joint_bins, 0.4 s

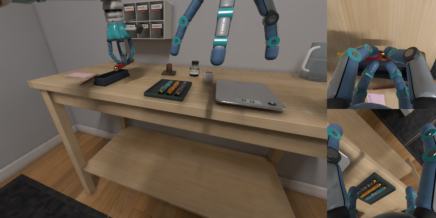R joints 87 14 -51 84 81 -111 -6, 418 30 154, 0 0 -100, 0 100 0, 126, tips 0 -73 123, 72 0 123, 0 72 123, -72 0 123. L joints 76 49 -54 54 -103 90 -117, 634 365 90, 14 -1 -99, -70 -70 -10, 17, tips 0 15 123, 15 0 124, 0 -15 124, -16 0 124. Torso joints 411. Head 20 28. Camera 163 31 175, 83 30 -47, 34 -94 0

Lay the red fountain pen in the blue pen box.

128 128 128 128 128 128 128 255 128 128 128 128 128 128 128 128 128 128 128 128 122 137 130 97 131 108 87 4 128 128 128 128 128 128 128 128 128 128 128 128 128 128 128
